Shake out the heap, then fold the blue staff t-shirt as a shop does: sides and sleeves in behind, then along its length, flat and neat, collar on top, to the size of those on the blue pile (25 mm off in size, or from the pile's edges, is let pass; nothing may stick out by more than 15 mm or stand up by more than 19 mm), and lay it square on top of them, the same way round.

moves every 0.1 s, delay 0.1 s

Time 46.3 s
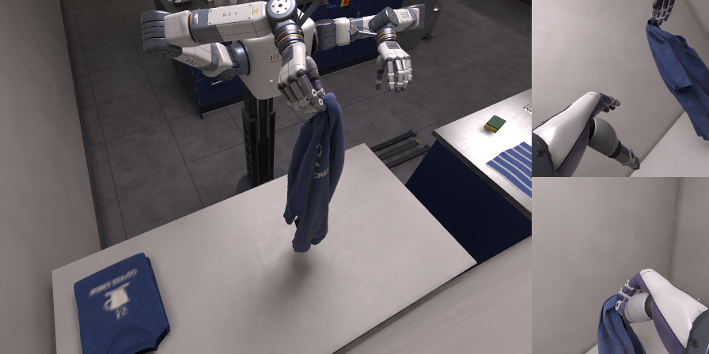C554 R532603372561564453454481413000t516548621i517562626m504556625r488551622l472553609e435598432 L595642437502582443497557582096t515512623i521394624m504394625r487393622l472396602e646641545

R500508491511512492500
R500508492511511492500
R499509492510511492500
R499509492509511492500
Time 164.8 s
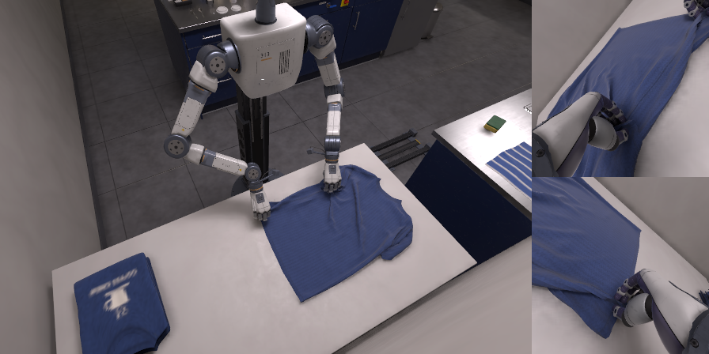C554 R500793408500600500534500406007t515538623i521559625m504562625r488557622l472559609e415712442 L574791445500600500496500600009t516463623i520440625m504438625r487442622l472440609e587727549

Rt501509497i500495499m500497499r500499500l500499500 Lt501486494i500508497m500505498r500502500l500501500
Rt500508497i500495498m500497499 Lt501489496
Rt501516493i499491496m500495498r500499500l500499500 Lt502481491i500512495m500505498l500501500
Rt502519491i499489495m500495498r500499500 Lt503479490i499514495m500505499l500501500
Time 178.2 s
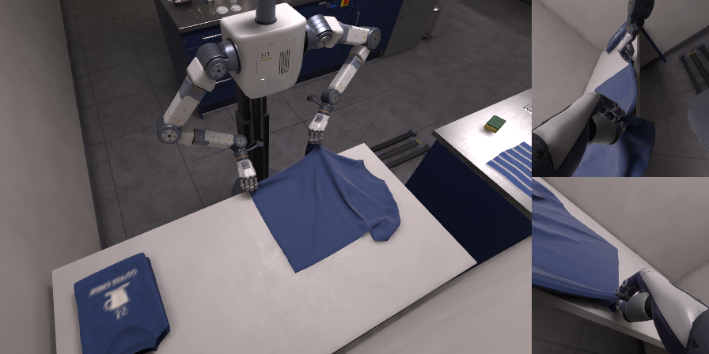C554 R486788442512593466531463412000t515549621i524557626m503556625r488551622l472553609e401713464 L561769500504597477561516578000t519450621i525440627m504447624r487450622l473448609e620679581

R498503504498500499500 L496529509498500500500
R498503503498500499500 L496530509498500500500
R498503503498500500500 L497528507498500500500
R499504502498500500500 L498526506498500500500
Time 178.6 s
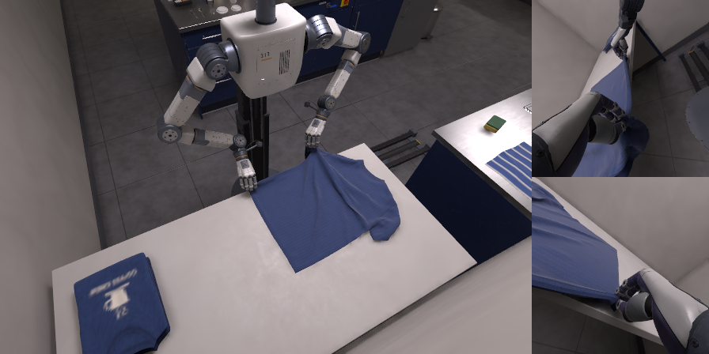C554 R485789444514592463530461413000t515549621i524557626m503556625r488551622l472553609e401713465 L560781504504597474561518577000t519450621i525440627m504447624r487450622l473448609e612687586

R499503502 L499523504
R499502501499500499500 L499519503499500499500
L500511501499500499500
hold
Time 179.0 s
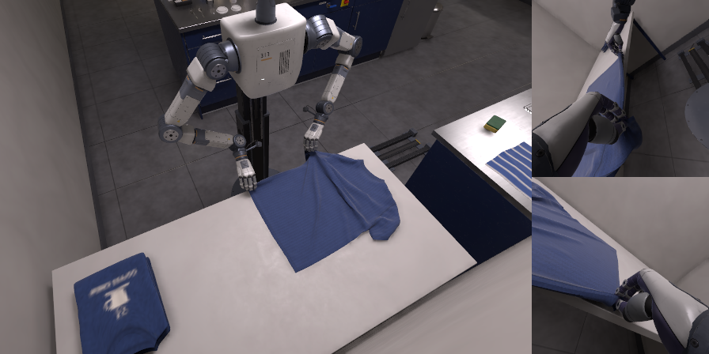C554 R485790444514591462530459414000t515549621i524557626m503556625r488551622l472553609e401714466 L559789505504596473561519577000t519450621i525440627m504447624r487450622l473448609e605694589

hold
hold
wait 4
Rt504523486i496480491m501491496 Lt501477486i495524490
Rt502513494i497486495m501494498r500502500l500502500 Lt499488494i495517494m500503499r500497500l500497500
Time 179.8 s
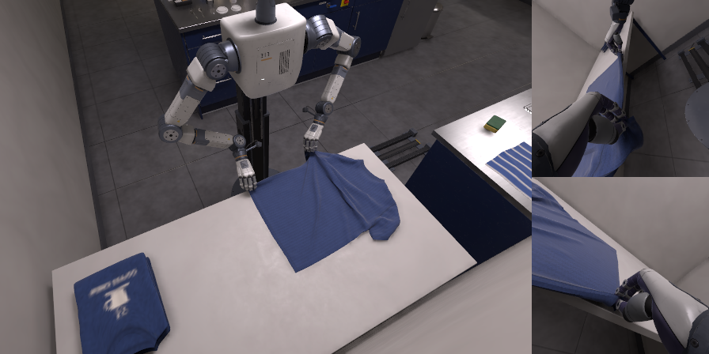C554 R485790444514591462530459414000t515549621i524557626m503556625r488551622l472553609e401714466 L559790505504596472561519577000t518450621i524440627m504447624r487450622l473448609e604694590

R500501501t501497501i497495498m501498500r500505500l500505500 Lt498504501i498508497m500498500r500494500l500495500
Rt500489503i498499499m501500500r500505500l500505500 Lt498513503i500504498m500496501r500493500l500495500
Rt500488503i498499499r500504500l500504500 Lt497514504m500496501l500495500
Rt500489503 Lt498512503i500503499m500497501
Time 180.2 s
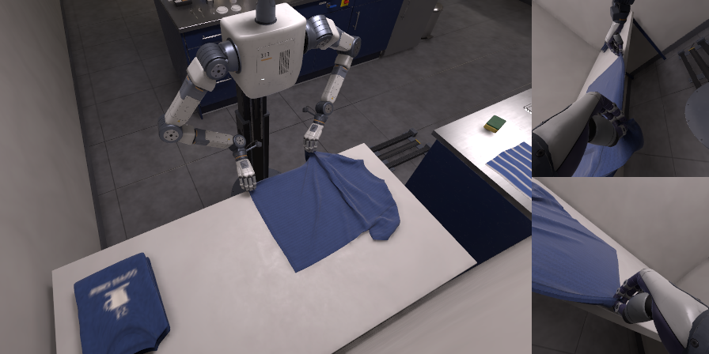C554 R485791445514591461530459414000t515542623i522557625m504556625r488556622l472558609e401714466 L559790505504596472561519577000t516459623i521443625m504444625r487444622l473443609e604694590

Rt500493501i499502500m500503500r500503500l500503500 Li500498500m500496501r500496500l500495500
Rt500498500i500502500 Lt500502500m500497500r500497500l500497500
Lm500499500
hold
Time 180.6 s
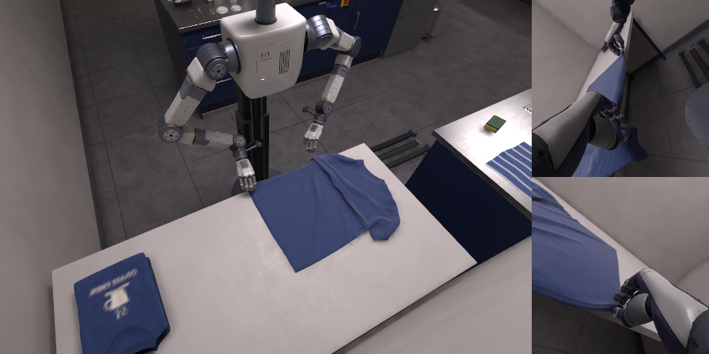C554 R485791445514591461530459414009t515534624i521558625m504559625r488559622l472561609e401714466 L559790505504596472561519577011t514467625i521442625m504440625r487440622l473438609e604694590

Rt500498500i500503500m500502500r500502500l500502500 Lt501502500i500497500m500498500r500497500l500497500
Rt500498500
Rr500502500
hold
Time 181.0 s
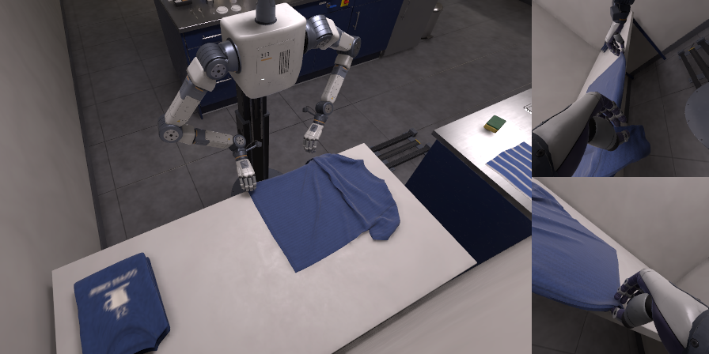C554 R485791445514591461530459414013t515533624i521561625m504561625r488561622l472563609e401714466 L559790505504596472561519577014t515468625i521439625m504439625r487438622l473436609e604694590

Rt500498500i500502500m500503500r500503500l500503500 Lt500503500i500497500m500497500r500497500l500497500
hold
Rl500502500 Lr500498500
hold
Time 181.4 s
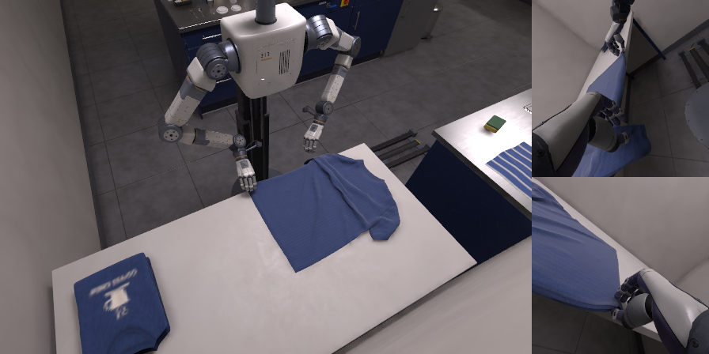C554 R485791445514591461530459414017t515531624i521563625m504563625r488564622l472566609e401714466 L559790505504596472561519577020t515471625i521436625m504436625r487435622l472433609e604694590

Rt500497500i500503500m500502500r500502500l500502500 Lt500503500i500497500m500497500r500498500l500497500
hold
Lr500498500l500498500
hold
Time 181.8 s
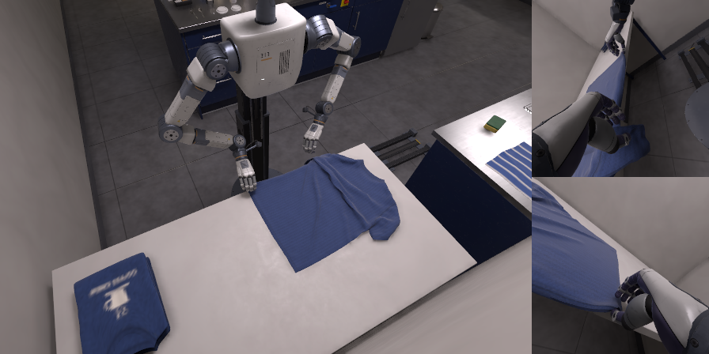C554 R485791445514591461530459414022t514528624i521565625m504565625r488566622l472567609e401714466 L559790505504596472561519577025t515473625i521433625m504433625r487433622l472430609e604694590

Rt501498500i500502500m500503500r500503500l500503500 L500500501t500503500i500497500m500497500r500497500l500497500
hold
Rr500502500l500502500 Ll500498500
Rt500499500
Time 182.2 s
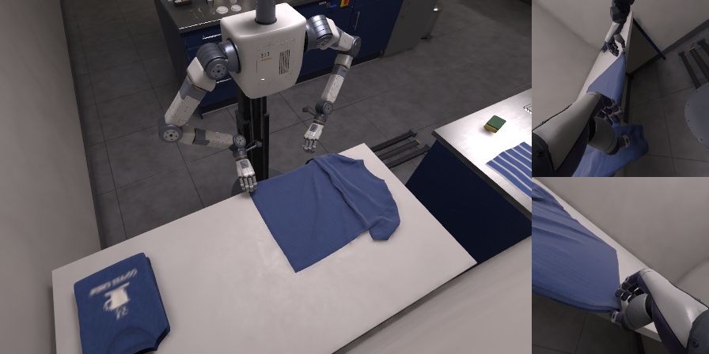C554 R485791445514591461530459414026t515527624i521567625m504568625r488568622l472570609e401714466 L559790506504596472561519577030t515476625i521430625m504430625r487430622l472428609e604694590

Rt500497500i500503500m500502500r500502500l500502500 Lt500503500i500497500m500497500r500497500l500498500
hold
Ll500498500
hold
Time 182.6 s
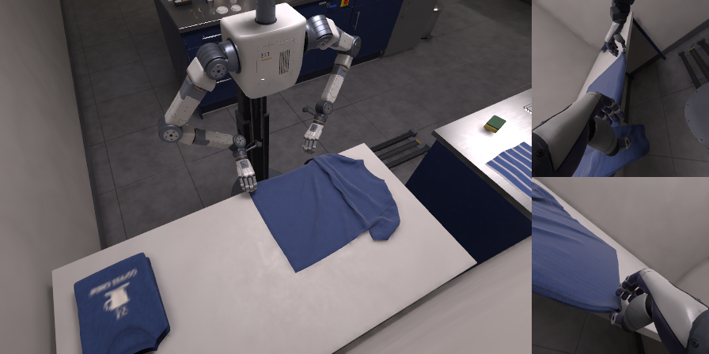C554 R485791445514591461530459414031t515524624i521570625m504570625r488570622l472572609e401714466 L559790506504596472561519577036t515478625i521428625m504428625r487427622l472426609e604694590

R500498500t500498500i500501500m500502500r500502500l500502500 L499498501t500501500i500499500m500499500r500499500l500499500
R499495502 L500495502l500499500
R496490504t500497500i500503500m500503500r500503500l500503500 L500490503t500502500i500499500m500499500r500498500l500498500
R494485506 L501484503r500499500
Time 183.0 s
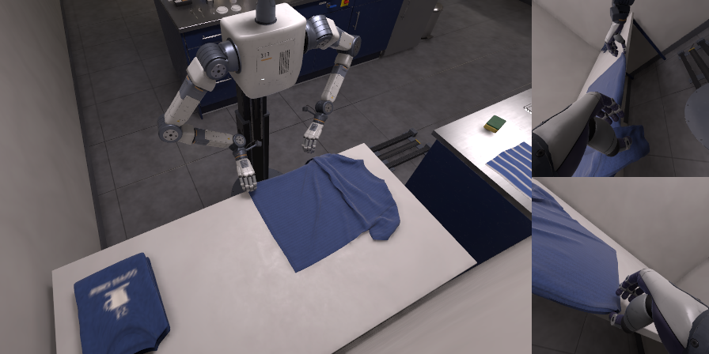C554 R484789445514591461530459414034t515522624i521571625m504572625r488572622l472574609e401714466 L559789506504596472561519577038t515479625i521427625m504427625r487426622l472425609e604694590

R493481507t500497500i500503500m500503500r500503500l500504500 L501479504t500502500i500498500m500498500r500498500l500498500
R494479506i500502500 L502477504r500499500
R495479502500500501500t500498500 L503478503500498501500i500499500
R497481498503498502500e491487489 L505480501502493502500
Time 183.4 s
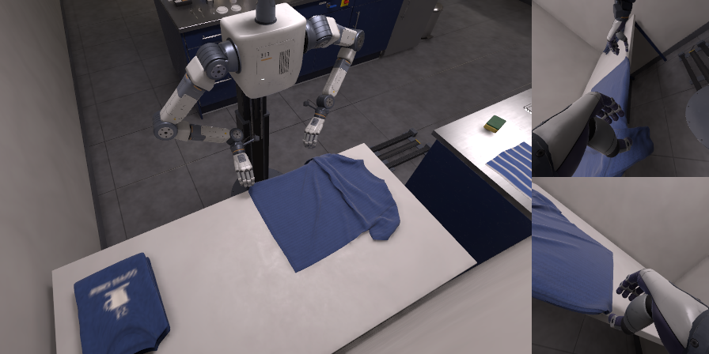C554 R482782447514591462530459414040t515519624i521575625m504575625r488575622l472578609e397710466 L560780508504596472561519577041t514481625i521425625m504425625r487424622l472422609e607687592

R498482494505497502500e491485484 L507481498503488503500e501488507
R499482489506496503500 L509481494504486503500
R501482486507496503500 L512481491504485503500
R502481482507496503500 L515480488503485503500
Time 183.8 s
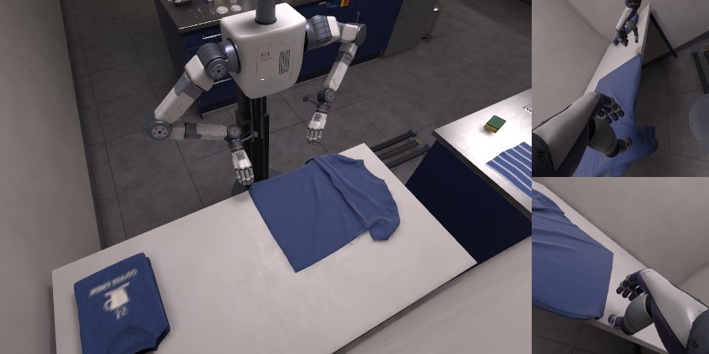C554 R481774445512594468535466413041t515519624i521575625m504575625r488575622l472578609e393705461 L563772507504597477547518586042t514481625i521425625m504424625r487424622l472422609e608682594

R504480479506496502500 L517480486503485503500
R504481476506496503500 L519480484504486503500
R506481473507496503500 L520480481504485503500
R506481469507496503500 L522480478503485503500
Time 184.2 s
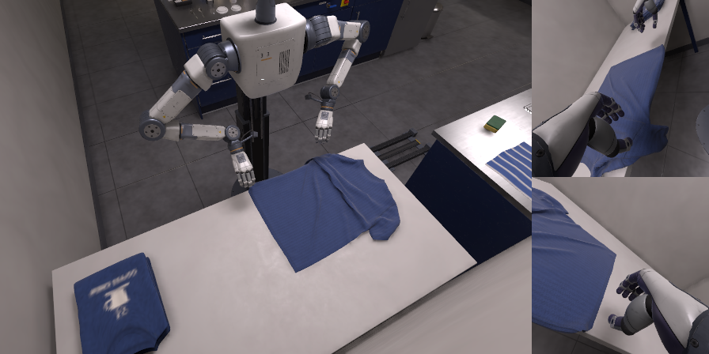C554 R482767437509597478541476412041t515519624i521575625m504575625r488575622l472578609e391698454 L570764501504598483528515595042t514481625i521425625m504424625r487424622l472422609e611678593

R506483472505496502500 L520483481503487503500
R504489484503498501500 L512490489
hold
hold
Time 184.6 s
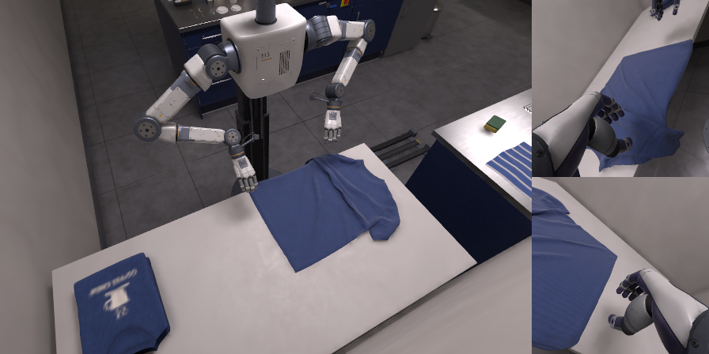C554 R485761428508599485546483413041t515519624i521575625m504575625r488575622l472578609e390692447 L576759495502599487513513598042t514481625i521425625m504424625r487424622l472422609e615676590

L500500501
R500500499 L501500500
R504498493 L506498493500498500500
R508495485501500500500l500499500 L513497485500496500500m500501500
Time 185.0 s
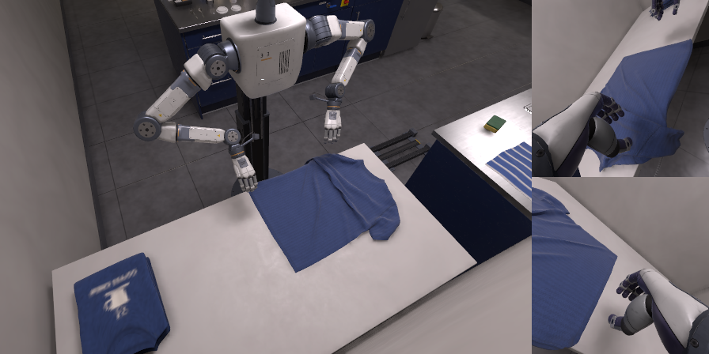C554 R485761428508598484545483413041t515519624i521575625m504575625r488575622l472578609e391692446 L576759495503599487513513598042t514481625i521425625m504424625r487424622l472422609e615676590

R511493480 L519495478500494500500
R513491476501500501500e510501486 L522494475500494500500
R515489473501500501500 L524492473499493501500
R517487471502500501500 L526491470499492500500i500501500r500501500l500501500
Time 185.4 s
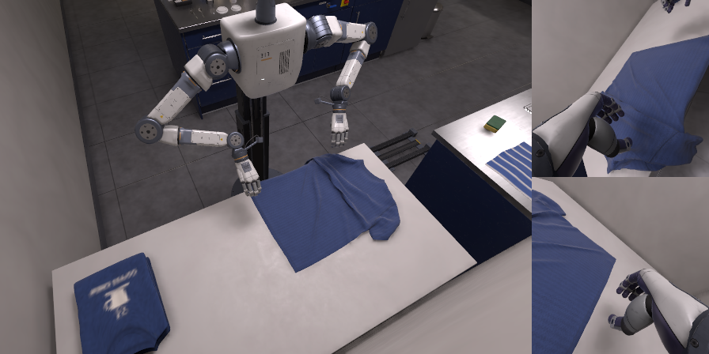C554 R489758420507599486545484412041t515518624i521575625m504575625r488575622l472577609e393692443 L584757487503599487506513599041t514481625i521425625m504425625r487424622l472422609e617678586

R518486469t501505500i500498500m500499500 L528490468500491500500
R518485468502500501500t500501500i500499500 L529488466500491500500
R519484466 L531486465499490501500
R520482465502500501500r500499500 L532485463499490501500t501499500
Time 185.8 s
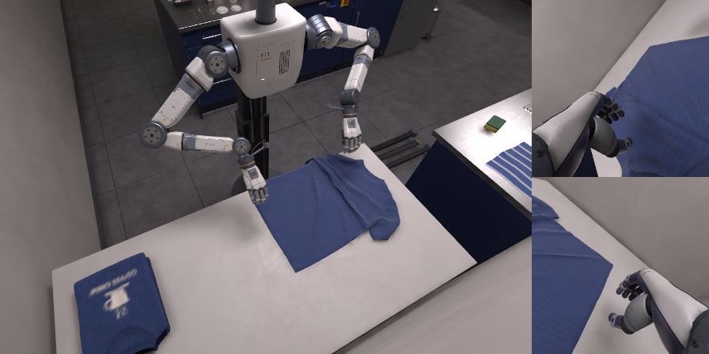C554 R497753408506599488546487412038t515521624i521574625m504574625r488575622l472577609e399693437 L596752474505599487493513599041t514481625i521426625m504425625r487425622l472423609e620682579

R521481464e520499479 L533484462500489500500
R522480464502500500500e521497478 L533483461500489500500
R521480463502500501500 L533482461500488501500
R522478463502500501500l500499500 L533481461501486502500
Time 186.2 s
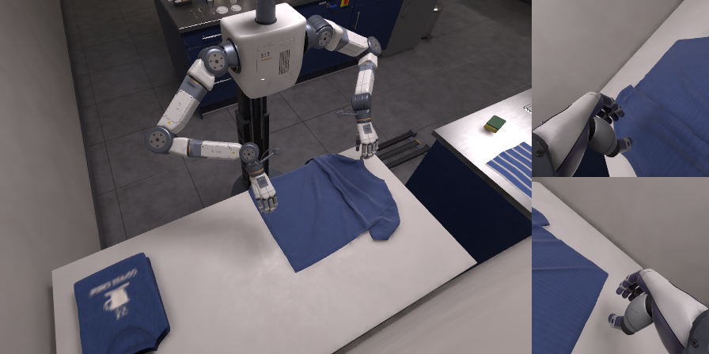C554 R505745393505599491546490412039t515520624i521574625m504574625r488575622l472577609e407693429 L609746459505599488478513597040t515481625i521426625m504425625r487425622l472423609e622689570

R522477464 L533479461502486501500
R522477464501500500500 L533478461502485501500
R521477464502500501500 L533477461502485501500
R521476465502500501500 L532476462502486502500
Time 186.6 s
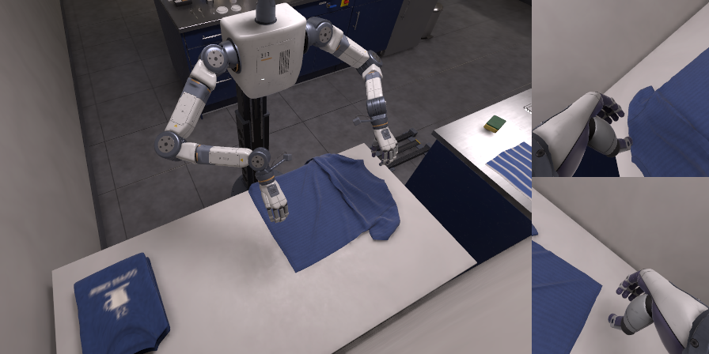C554 R514736379503600494546493412039t515520624i521574625m504574625r488575622l472576609e418693421 L623737443505599491459510590040t515481625i521426625m504425625r487425622l472423609e622697555

R521475467502500501500t500504500i500498500m500499500 L531475463502486502500e502503452
R520475468t500501500i500500501e528488482 L530475465502486501500
R519476469501500500500 L528475466502487501500
R518477470501500501500r500499500 L527474468501487501500
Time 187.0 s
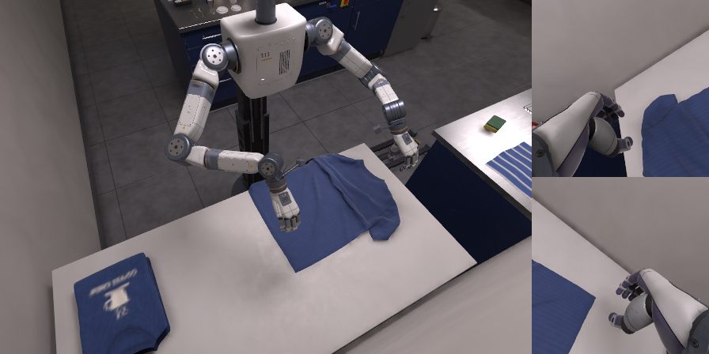C554 R523726366502600496546496411037t515521624i521573626m504573625r488575622l472576609e430690414 L636728429503600495442506581040t515481625i521426625m504425625r487425622l472423609e623699535

R517478472501500501500i500500499 L525475470501488501500
R517478474501500501500 L524476472501489501500
R516479477501500500500 L522477474502490501500
R514481479501500500500 L520478476502490501500
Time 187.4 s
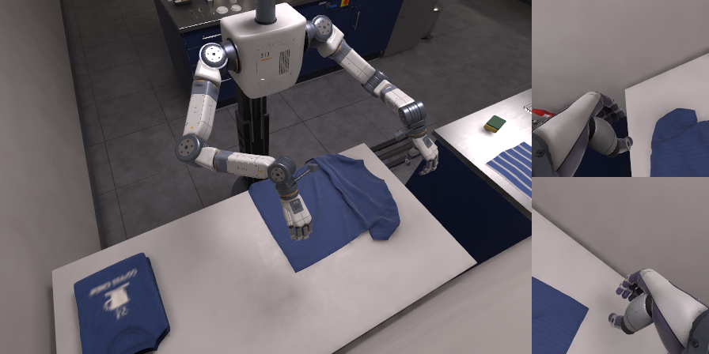C554 R530717355501600499546499411038t515521624i521573625m504573625r488574622l472576609e441685409 L646718417501600498429503570040t515481625i521426625m504425625r487425622l472423609e622696517

R512483481 L517480478501491500500
R511484483 L515483481500492500500
R507490489500500500500 L509489488500495500500
L504495496
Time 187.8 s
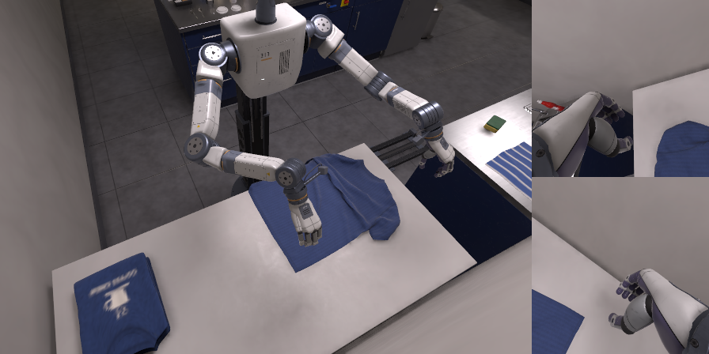C554 R535710347500600500546500411038t515521624i521574625m504573625r488574622l472576609e450680406 L653710409500600500421500561040t515481625i521426625m504425625r487425622l472423609e621689503

R500499500 L501499500
hold
hold
L500501500
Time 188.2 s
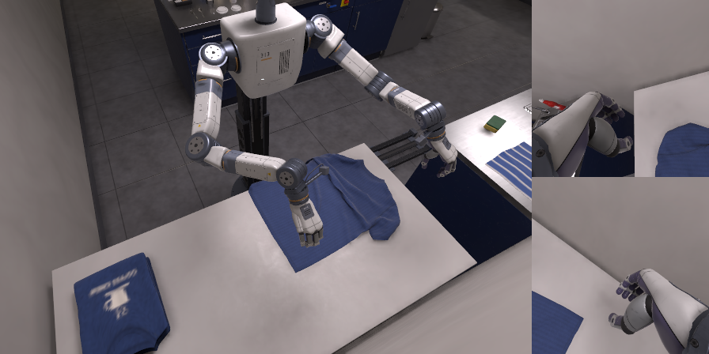C554 R535710347500600500546500411038t515521624i521574625m504573625r488574622l472576609e451679405 L654709409500600500421501561040t515481625i521426625m504425625r487425622l472423609e620688502

R500503500e500501499 L500504499e501502500
R500508500e500505499 L500508500e501506500
R500512500e500511499 L500512500e501512500
R500517500e501517499 L500516500e500517499
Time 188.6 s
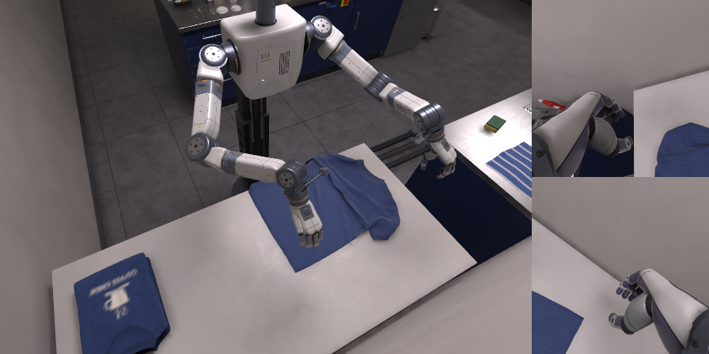C554 R535712347500600500546500411038t515521624i521574625m504573625r488574622l472576609e451680405 L654712409501600500421501561040t515481625i521426625m504425625r487425622l472423609e621689502

R500521500e501521500 L500521500e500521499
R500525500e501523500 L500524500e499522500
R501526500e500523501 L500526500e499522501
R500524500e500521500 L500523500e500521500
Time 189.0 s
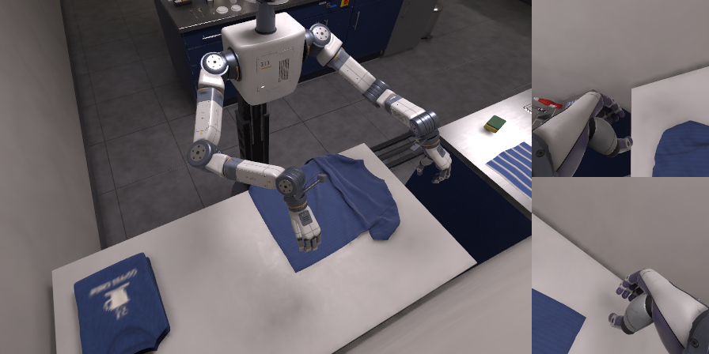C554 R535721347500600500546500411038t515521624i521574625m504573625r488574622l472576609e451688405 L654720409501600500421501561040t515481625i521426625m504425625r487425622l472423609e621697502

R500521500e500520499 L500522500e500521500
R500520500e500521499 L500521500e500521499
R500521500e501522500 L500522500e500522499
R500521500e501522500 L500521500e500521499
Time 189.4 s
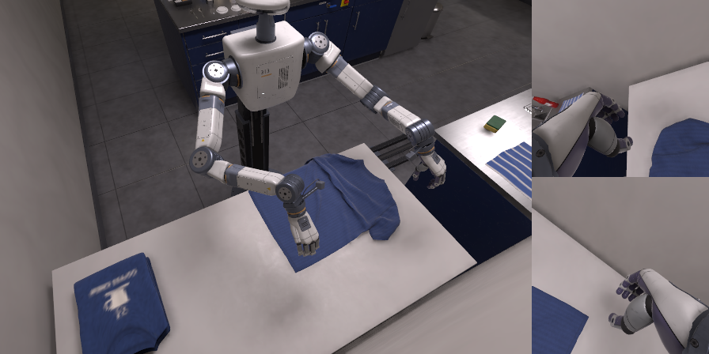C554 R535729347500600500546499411038t515521624i521574625m504573625r488574622l472576609e451697405 L654728409501600500421501561040t515481625i521426625m504425625r487425622l472423609e620706502

R500522500e500521500 L500522500e500521500
R500521500e500520500 L500521500e500521500
R500521500e500520500 L500521500e500521500
R500520500e501520500 L500520500e500520499
